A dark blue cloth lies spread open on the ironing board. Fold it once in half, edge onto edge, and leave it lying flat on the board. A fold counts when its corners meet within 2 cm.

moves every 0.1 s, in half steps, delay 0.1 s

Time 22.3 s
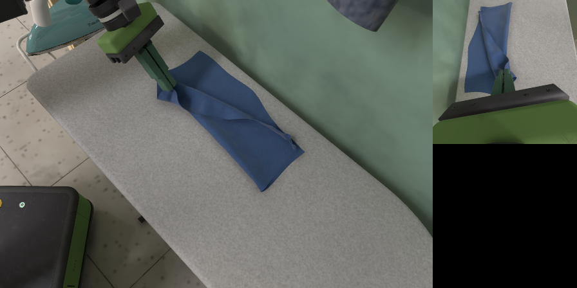C565 R485633346549582471446502416002e430578349

R560502609502500501500
R553518609509498511500
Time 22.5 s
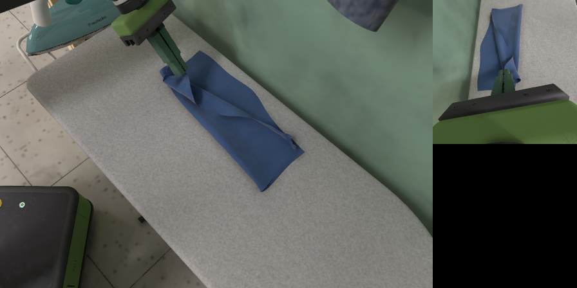C565 R491633355550581469446502416002e435578359

R545532603515498521500
R535540581518500530500
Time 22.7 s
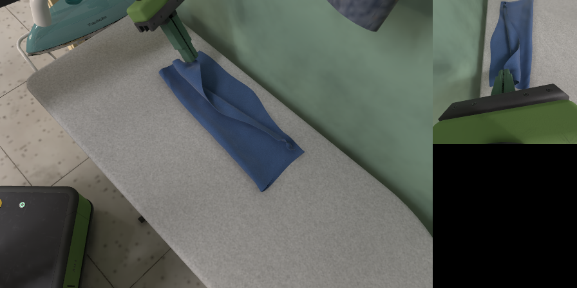C565 R495634364547583471446502416002e441578367

R521542556520500533500
R510534530518500530500
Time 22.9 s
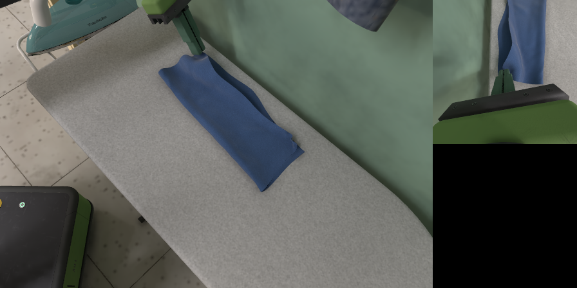C565 R498638371540589475445501416002e449578372

R504522514515498521500
R501512504
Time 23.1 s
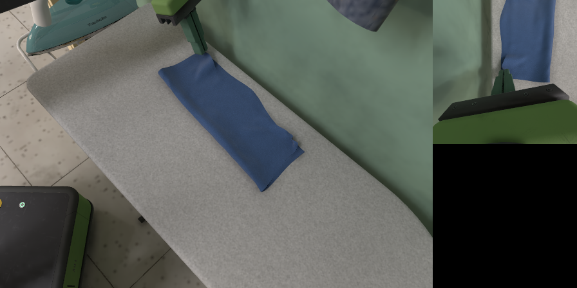C565 R499641374531593480445501416002e456578373

R500504500503500505500
hold
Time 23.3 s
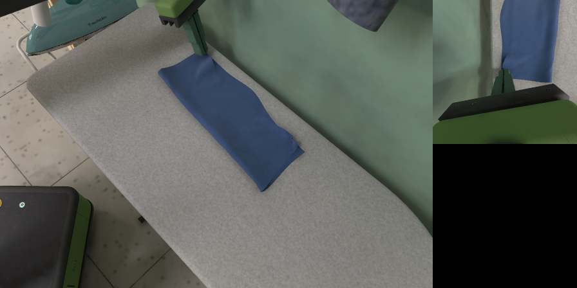C565 R499641374529594483446501416002e459578372

R500500500
hold
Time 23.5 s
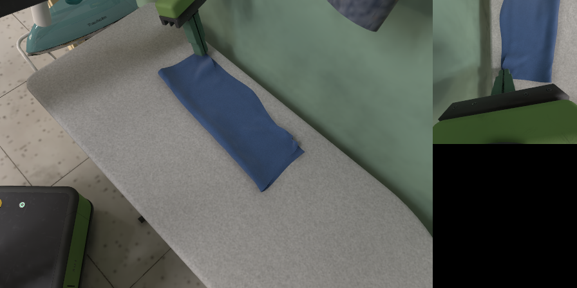C565 R499642374528594483446501416002e459578372

R500500500500500500520
hold
